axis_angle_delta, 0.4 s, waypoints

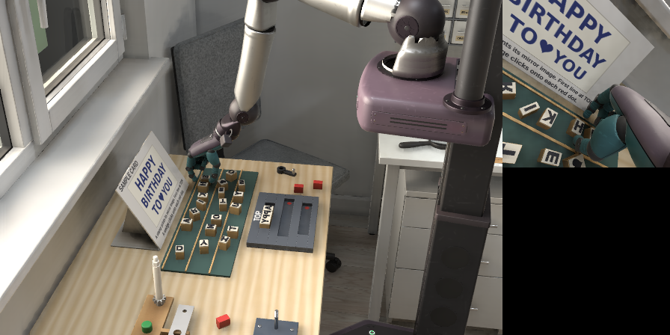R 577 -70 43, -1 0 -100, 99 12 -1, 18, tips 15 24 124, 15 71 125, 6 43 74, -10 40 66, -22 39 59. Base. Camera 11 1352 986, 25 -82 -51, -96 -29 0

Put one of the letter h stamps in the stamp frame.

position: 0.2 0.1 -1.7; rotation: -0.53 -0.84 -0.06 0.1; gripper: 1.8; thumb: 0.0 0.0 0.0; index: 0.0 0.0 0.0; middle: 0.0 0.0 0.0; ring: 0.0 0.0 0.0; little: 0.0 0.0 0.0
base: 0.0 0.0 0.0
